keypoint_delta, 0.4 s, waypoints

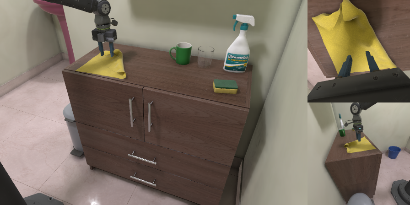R -238 469 1066, 1 100 -1, 97 -2 -22, 43. Camera 1042, 0 59 81, 100 0 0

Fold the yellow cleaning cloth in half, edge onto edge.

R451511566501501497503501505
